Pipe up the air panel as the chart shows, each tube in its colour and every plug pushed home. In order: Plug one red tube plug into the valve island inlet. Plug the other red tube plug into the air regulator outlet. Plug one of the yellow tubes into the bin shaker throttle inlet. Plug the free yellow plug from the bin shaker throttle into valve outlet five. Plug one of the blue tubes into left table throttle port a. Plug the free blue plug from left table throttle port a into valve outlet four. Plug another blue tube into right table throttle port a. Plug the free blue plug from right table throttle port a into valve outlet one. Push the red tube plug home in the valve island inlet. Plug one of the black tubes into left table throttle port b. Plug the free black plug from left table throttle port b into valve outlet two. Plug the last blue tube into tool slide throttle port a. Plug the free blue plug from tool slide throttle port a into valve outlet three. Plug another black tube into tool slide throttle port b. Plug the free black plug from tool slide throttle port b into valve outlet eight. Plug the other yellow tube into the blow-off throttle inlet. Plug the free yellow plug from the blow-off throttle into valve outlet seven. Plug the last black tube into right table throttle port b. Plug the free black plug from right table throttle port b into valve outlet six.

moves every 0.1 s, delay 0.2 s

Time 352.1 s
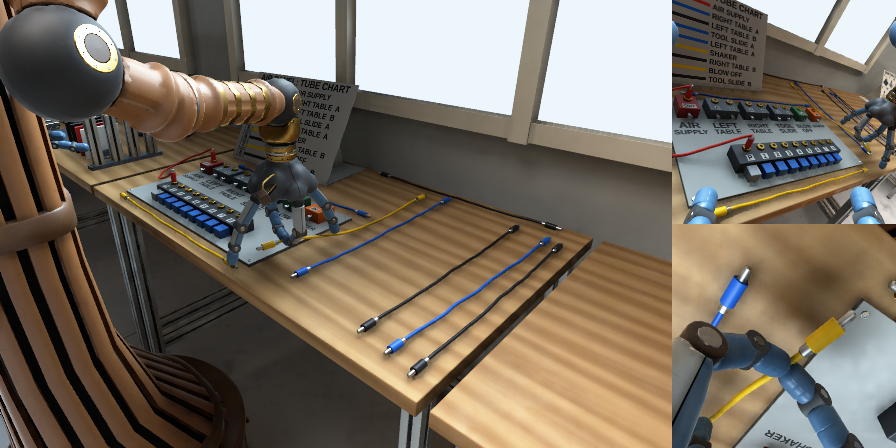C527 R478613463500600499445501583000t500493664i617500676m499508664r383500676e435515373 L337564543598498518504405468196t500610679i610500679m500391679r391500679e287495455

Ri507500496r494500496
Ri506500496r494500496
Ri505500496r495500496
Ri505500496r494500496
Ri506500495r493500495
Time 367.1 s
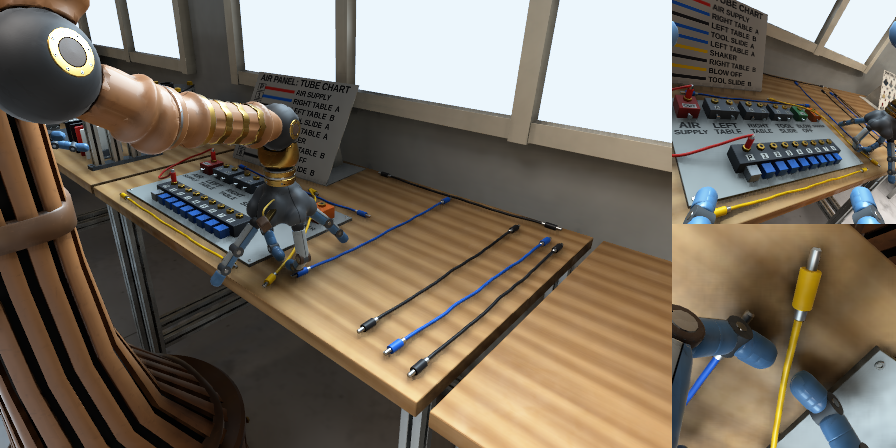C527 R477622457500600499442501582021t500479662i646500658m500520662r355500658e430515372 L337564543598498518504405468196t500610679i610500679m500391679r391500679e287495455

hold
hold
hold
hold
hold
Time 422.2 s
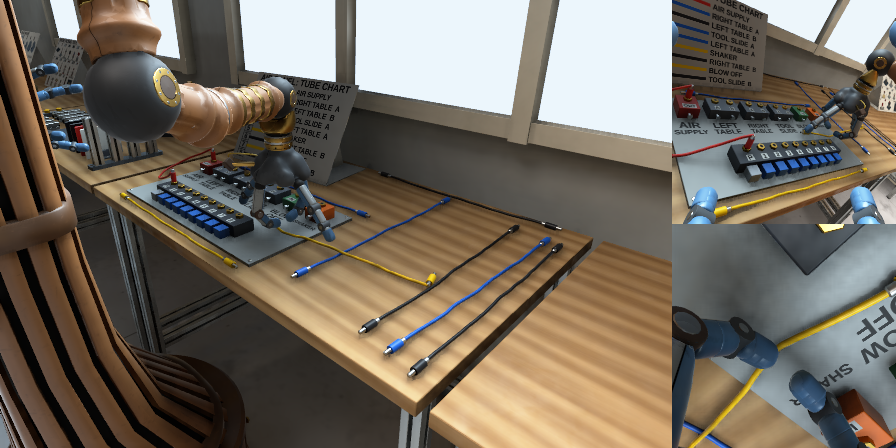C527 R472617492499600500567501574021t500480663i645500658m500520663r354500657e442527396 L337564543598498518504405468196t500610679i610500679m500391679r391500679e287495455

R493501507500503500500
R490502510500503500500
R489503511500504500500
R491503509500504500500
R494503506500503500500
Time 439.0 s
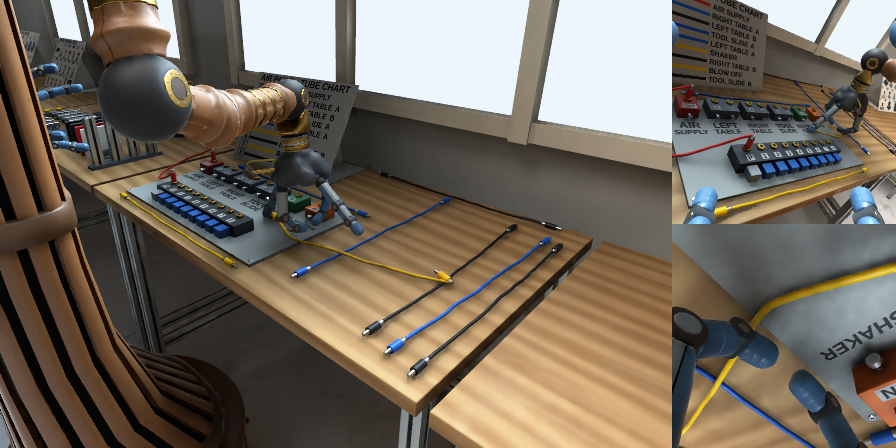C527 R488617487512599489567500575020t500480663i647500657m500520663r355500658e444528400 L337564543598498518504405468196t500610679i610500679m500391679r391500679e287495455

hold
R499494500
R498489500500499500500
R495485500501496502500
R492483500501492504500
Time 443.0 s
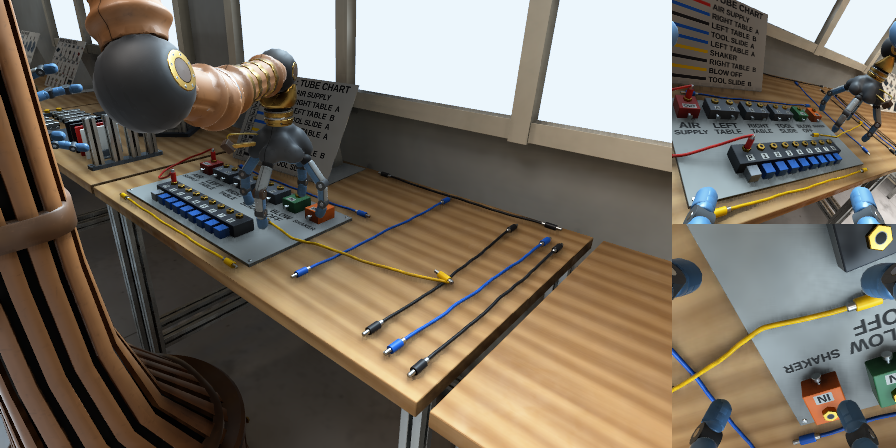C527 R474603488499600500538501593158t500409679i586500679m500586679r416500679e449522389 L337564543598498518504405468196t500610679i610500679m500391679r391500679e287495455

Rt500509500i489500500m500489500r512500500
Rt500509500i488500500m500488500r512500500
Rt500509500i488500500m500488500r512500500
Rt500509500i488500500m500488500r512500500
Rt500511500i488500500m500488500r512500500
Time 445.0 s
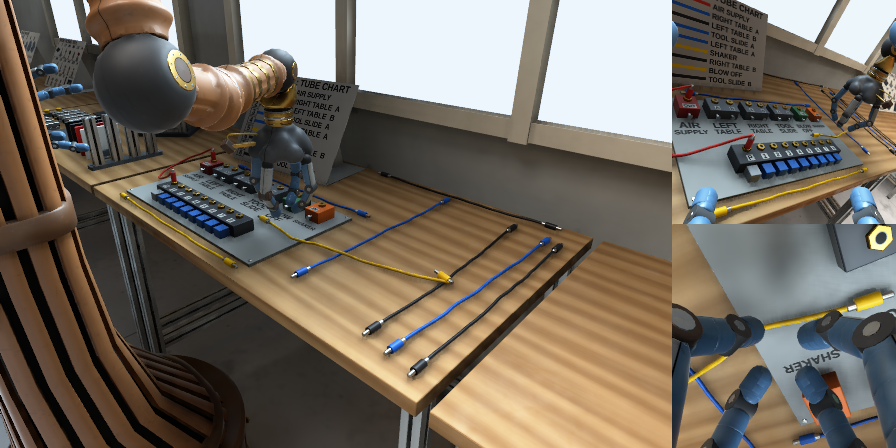C527 R474603488499600500538501593044t500466678i529500678m500529678r471500678e449522389 L337564543598498518504405468196t500610679i610500679m500391679r391500679e287495455

hold
R499506501500497500500
R498513501500493500500
R498518501500490500500
R498520501500488500500e511497501
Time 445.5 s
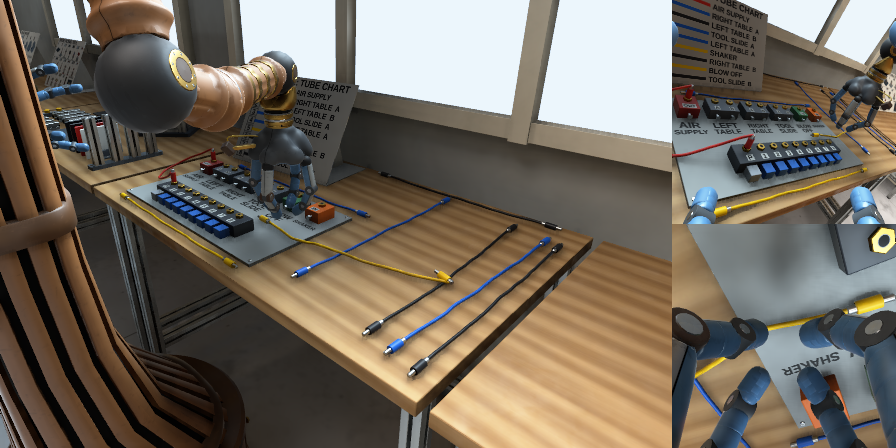C527 R474605488499600500535501594042t500469679i530500679m500530679r470500679e449522389 L337564543598498518504405468196t500610679i610500679m500391679r391500679e287495455

R498519501500487500500
R498516501500488500500
R499513501500492500500
R500510501501496500500
R500508501
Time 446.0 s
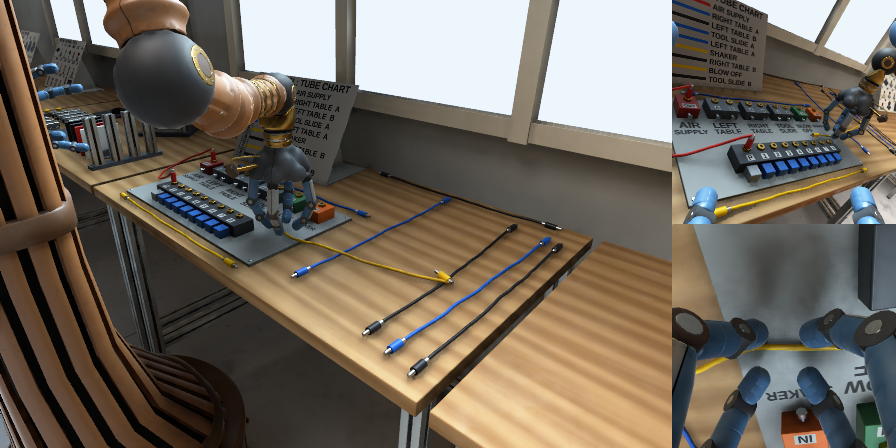C527 R473615489499600499514501599042t500469679i530500679m500530679r470500679e454521390 L337564543598498518504405468196t500610679i610500679m500391679r391500679e287495455

R500507501
R500505501
R500503500
hold
Rm500501500
hold
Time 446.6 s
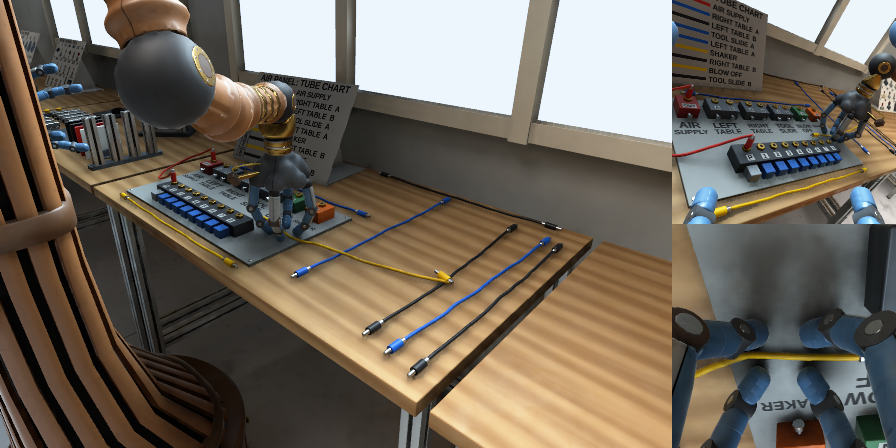C527 R473618489500600500512500599041t500469678i530500679m500530679r470500678e454522391 L337564543598498518504405468196t500610679i610500679m500391679r391500679e287495455

Rr499501501
Rt500502501i498500501m500498501r502500501
Rt500504500i496500500m500496500r504500500
R500503501500500500500r505500500
Rt500506500i494500500m500494500r506500500
Rr505500500
Rt500504500i495500500m500495500r505500500
Rt500505500i495500500m500495500r505500500
Rt500505500i495500500m500495500r505500500
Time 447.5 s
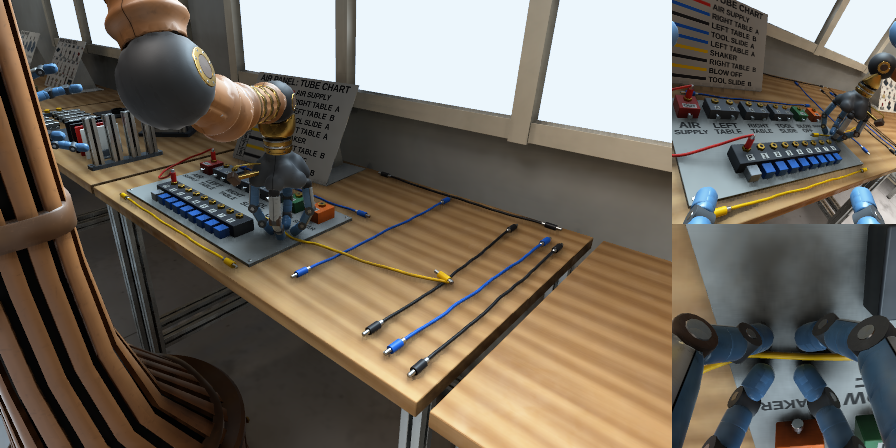C527 R473618489500600500511501599030t500475679i525500679m500525679r475500679e454522391 L337564543598498518504405468196t500610679i610500679m500391679r391500679e287495455

Rt500505500i495500500m500495500r505500500
Rt500505500i495500500m500495500r505500500
Rt500505500i495500500m500495500r505500500
Rt500505500i495500500m500495500r505500500
R500502499t500505500i495500500m500495500r505500500
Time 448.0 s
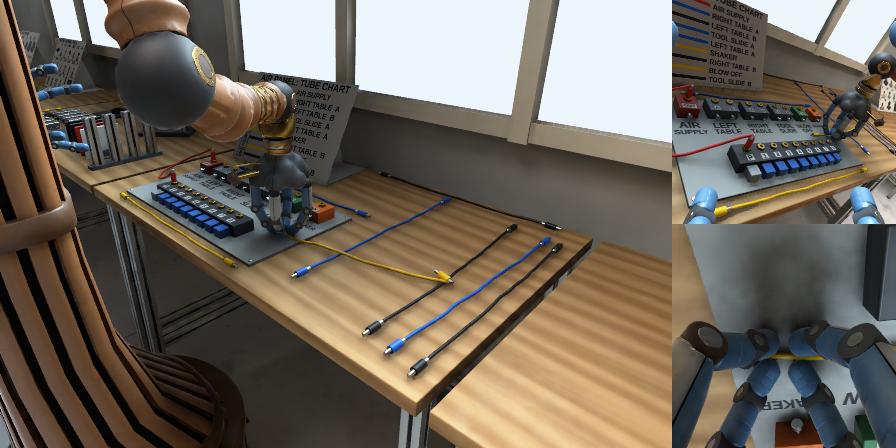C527 R473618489500600500511500599017t500482679i518500679m500518679r482500679e454522391 L337564543598498518504405468196t500610679i610500679m500391679r391500679e287495455

Rt500505500i495500500m500494500r506500500
R500501499t500506499i494500499m500493499r507500499
R500501499t500507499i493500499m500492499r508500499
R500500499t500508499i492500499m500491499r504500498
R499498499t500503498i490500500m500490500
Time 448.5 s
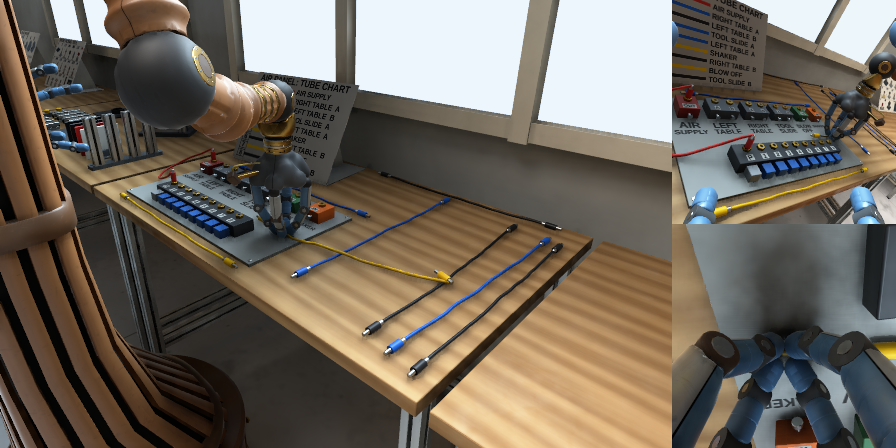C527 R473618489500600500511500599007t500487680i514500680m500514681r486500681e454522391 L337564543598498518504405468196t500610679i610500679m500391679r391500679e287495455

R499496500i489500499m500496497
R500494500t500508496i488501494m501488493r510499495
R500492500t500516492i479500484m500477485r520500489
R500491500t500523487i469500475m500468479r530501481e504498498
R500493500t500523485i467499474m500465476r532500478
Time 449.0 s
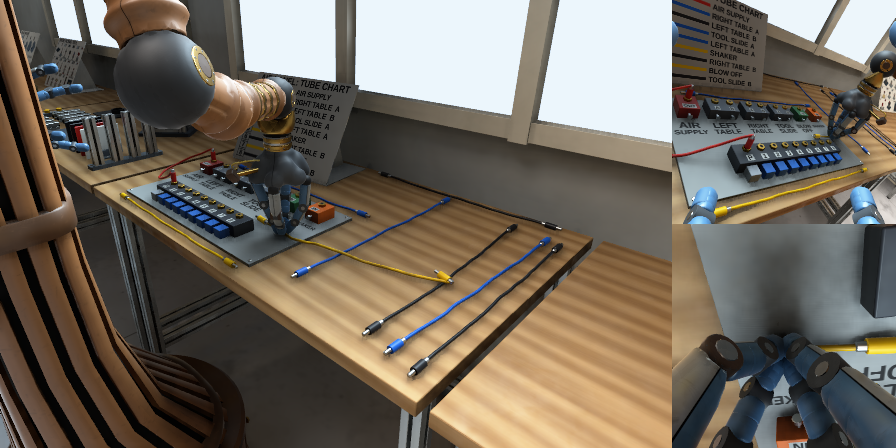C527 R473616489500600500512500599000t500490680i509500683m500510681r489499680e454522390 L337564543598498518504405468196t500610679i610500679m500391679r391500679e287495455

R500495500r531500478
Rt500519488i472499480m500471479r526500482
Ri471499479r527500482
hold
hold
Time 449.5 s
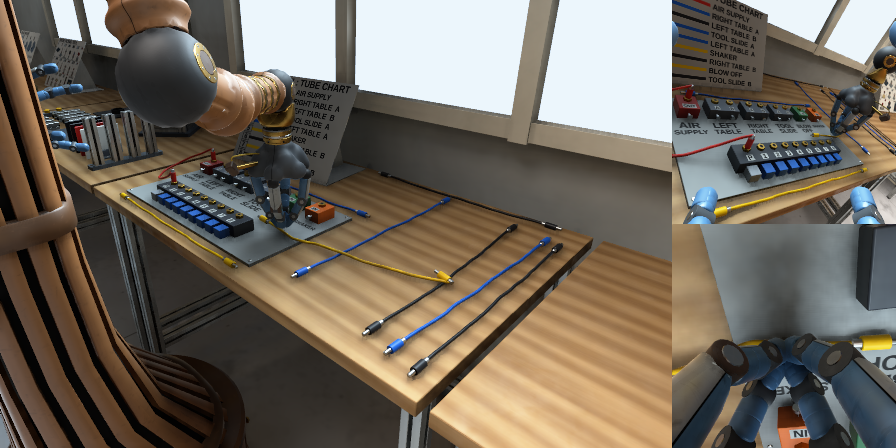C527 R473612489500600500512500599000t500493679i509501681m501508681r491500679e455521389 L337564543598498518504405468196t500610679i610500679m500391679r391500679e287495455

hold
hold
hold
hold
hold
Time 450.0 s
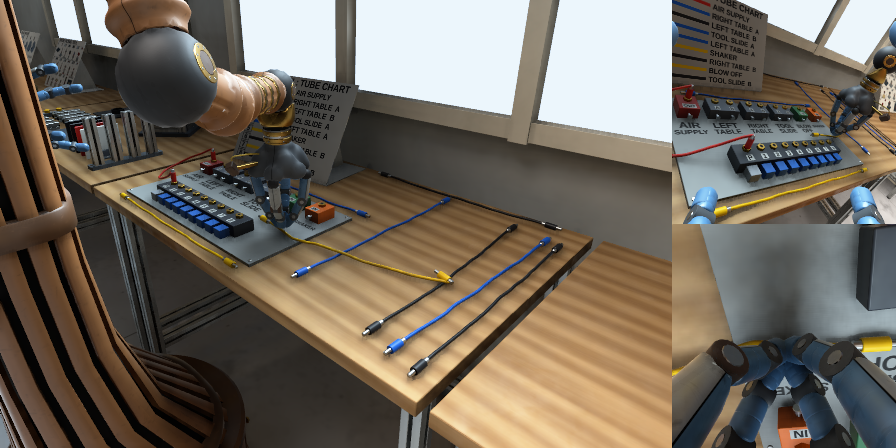C527 R473613489500600500512500599000t500493679i509501681m501509681r491500679e455521390 L337564543598498518504405468196t500610679i610500679m500391679r391500679e287495455

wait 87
R501499500
R503496498500504500500t500515490i476499483m499476483r522500485
R505492495500509500500t500498497i495499492m499495492r503500494
R506488492500514500500t500482499i513499497m499513497r481500502
R508486491500517500500t500482501i521499501m499521501r482499500
R508488492500518500500t500486502i518500501m500519502r482500502
R507491493499518500500t500490501r490500500e488502498
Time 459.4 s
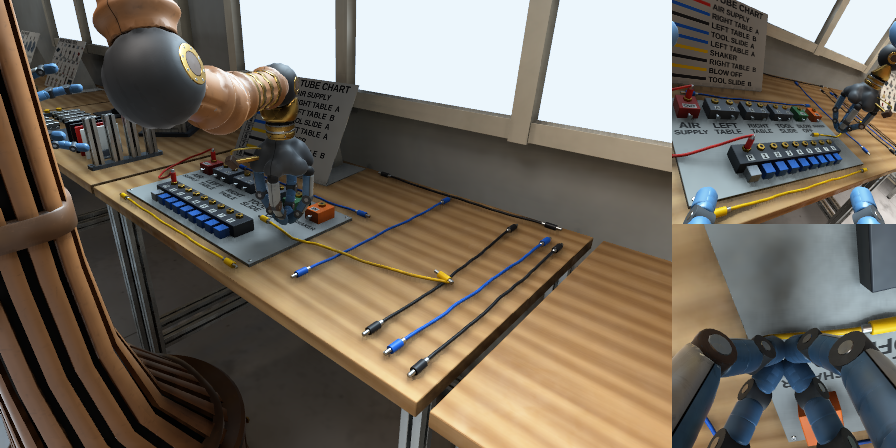C527 R475609486499600500527500596009t500484677i514500677m500513677r484500678e452521388 L337564543598498518504405468196t500610679i610500679m500391679r391500679e287495455

R505493495499518500500r495500500
R505495497500517500500i502500500
R503497498500514500500t500499500
R502498499500510500500
hold
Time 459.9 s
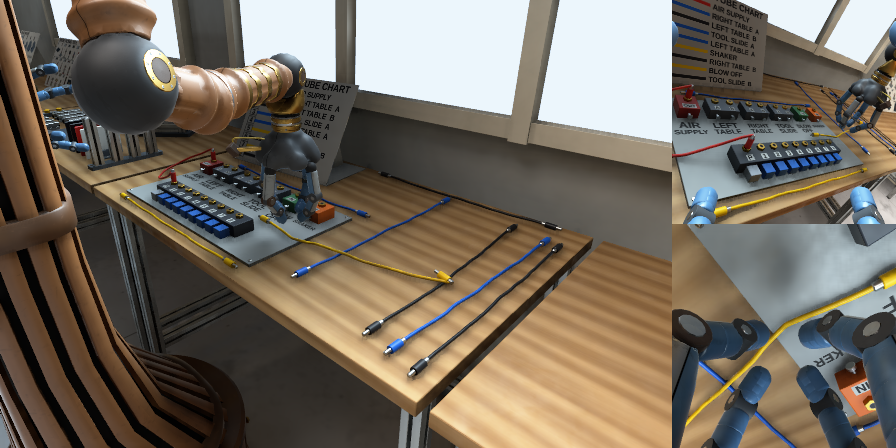C527 R478604483499600500557500582040t500470679i529500679m500529679r470500679e444522386 L337564543598498518504405468196t500610679i610500679m500391679r391500679e287495455

Rm500500499
R500500501499500500500
hold
hold
Rt500499500i501500500m500501501r499500500
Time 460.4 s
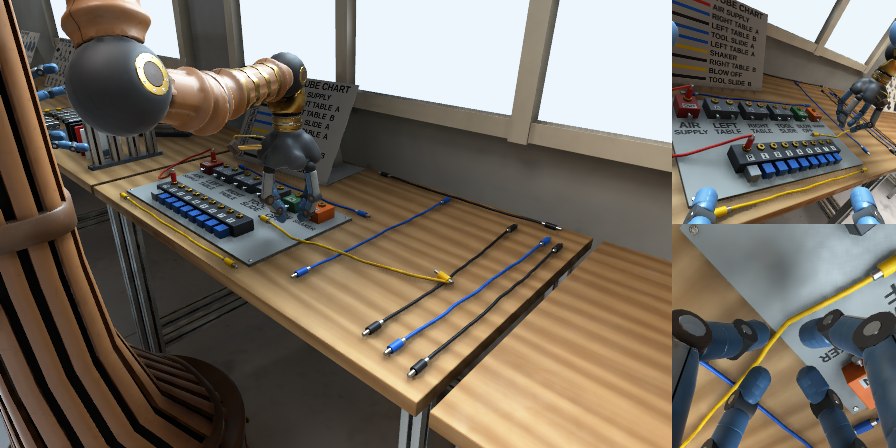C527 R478604483499600500562501578039t500470679i530500679m500529679r470500679e442523387 L337564543598498518504405468196t500610679i610500679m500391679r391500679e287495455

Rt500488504i517500505m500512504r483500505
Rt500467507i555500507m500538508r443500507
Rt500440504i583500497m500559504r417500497
Rt500438498i596500476m500562498r404500476
Rt500455494m500549493
Rt500476494m500528493
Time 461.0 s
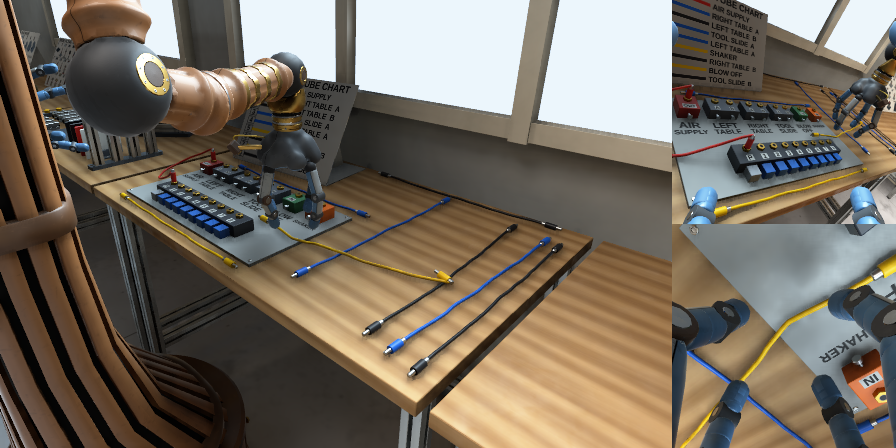C527 R478604482499600500562501578103t500438686i576500687m500561686r423500687e442523387 L337564543598498518504405468196t500610679i610500679m500391679r391500679e287495455

Rt500488496i513500489r486500489
Ri506500494
Ri504500496
Rt500501500
Rt500508500m500497500
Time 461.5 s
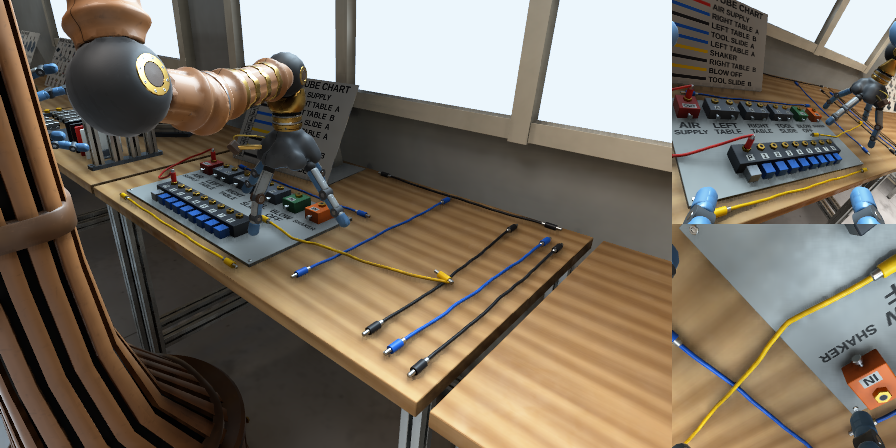C527 R478604483499600500562501578195t500389679i643500660m500609679r356500660e442523387 L337564543598498518504405468196t500610679i610500679m500391679r391500679e287495455

R499501500t500513500m500491500
R499502501t500512500m500488500
R500504501t500510500m500488500
R500505501t500506500m500488500
R500505500t500505500m500488500
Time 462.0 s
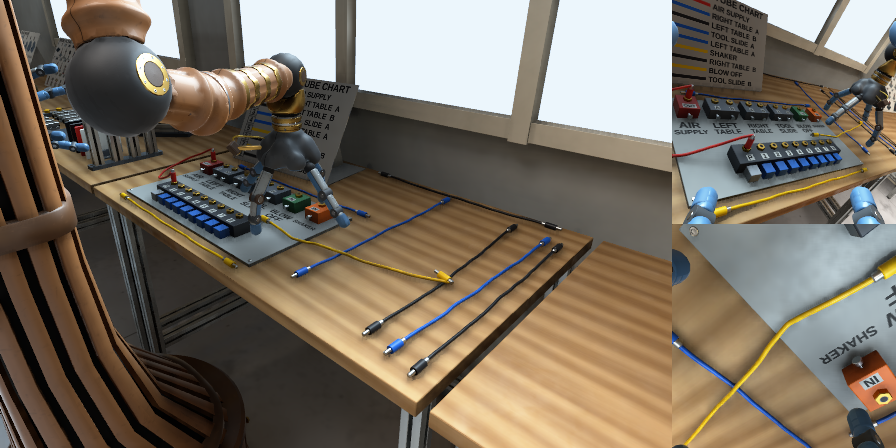C527 R478605483499600499562501578181t500401679i646500657m500601679r356500659e442523387 L337564543598498518504405468196t500610679i610500679m500391679r391500679e287495455

R500505500t500505500m500488500
R500504501t500506500m500488500
R500504501t500507500m500488500
R500504501t500508500m500488500e503499499
R500505500t500508500m500488500
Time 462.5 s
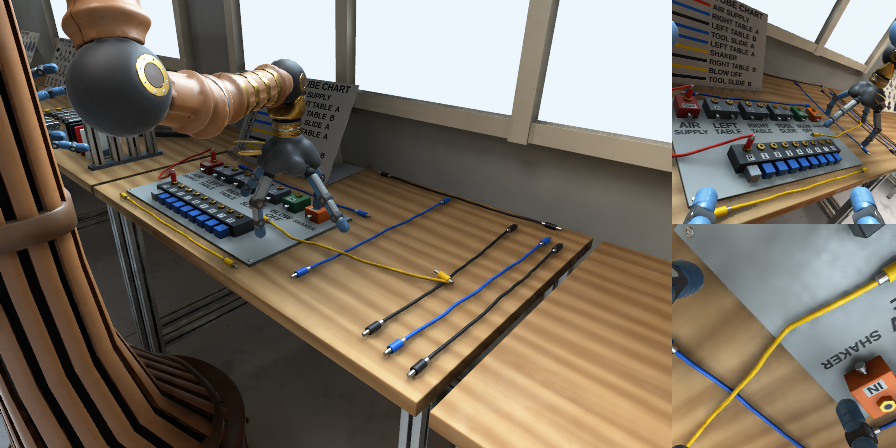C527 R478607483499600499562501578153t500410679i646500657m500583679r356500659e442523388 L337564543598498518504405468196t500610679i610500679m500391679r391500679e287495455

R500505500t500508500m500488500
R500505500t500508500m500488500
R500504500t500509500m500488500
R500504501t500509500m500488500
R500504501t500510500m500488500
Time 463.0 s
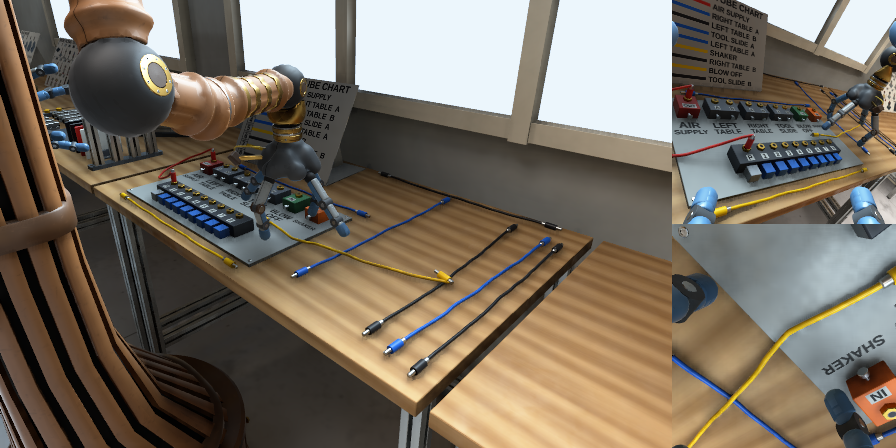C527 R478610482499600499562501578124t500422679i646500657m500566679r356500659e442523388 L337564543598498518504405468196t500610679i610500679m500391679r391500679e287495455

R500504500t500512500m500488500
R500505500t500512500m500488496
R500505501t500512500m500488491
R500503501t500512500m500489489
R500502501t500512499m500489487
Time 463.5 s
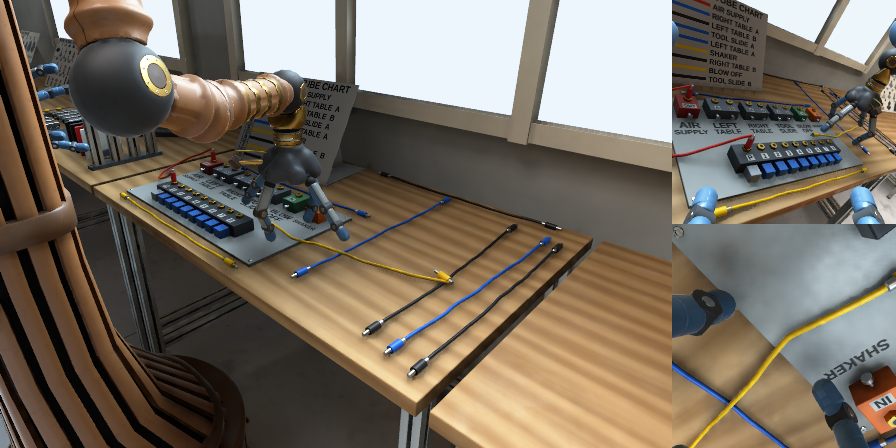C527 R478612482499600499562501578090t500439679i646500657m500548678r356500659e442523388 L337564543598498518504405468196t500610679i610500679m500391679r391500679e287495455

Rt500512495m500488492
Rt500512490m500489495
Rt500510489m500490499
Rt500511489m500494500
Rt500511493m500495500
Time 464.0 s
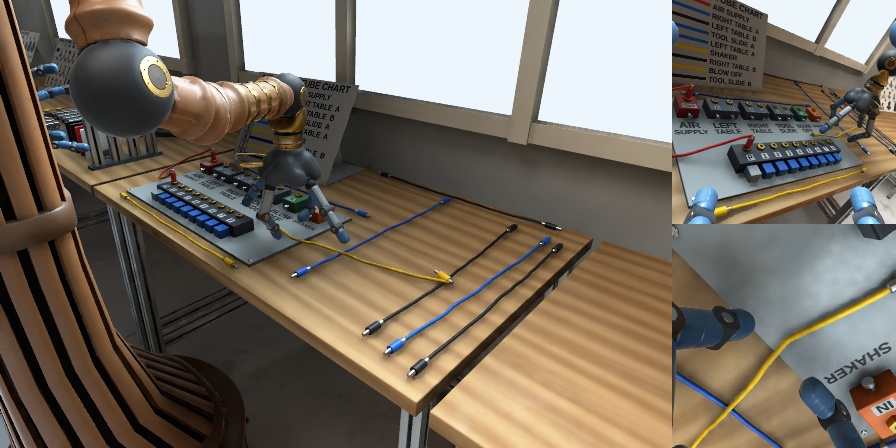C527 R478613483499600499562501578052t500458674i646500657m500530663r356500659e442524389 L337564543598498518504405468196t500610679i610500679m500391679r391500679e287495455

Rm500495500
Rt500506499
Rt500504500
Rt500504500
Rt500506500
